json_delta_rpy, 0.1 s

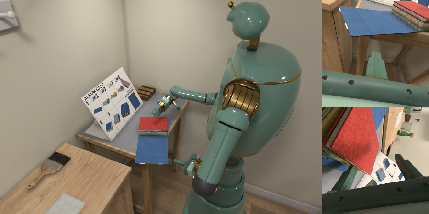R 477 -63 924, 38 83 -41, -19 50 85, 87. L 263 143 816, 94 -16 -31, -17 -99 1, 0. Base. Camera 83 887 1733, 28 -76 -59, -93 -36 1

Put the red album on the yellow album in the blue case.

{"right": {"position": {"x": 1.0, "y": -5.3, "z": 0.6}, "grip": 0.78}}
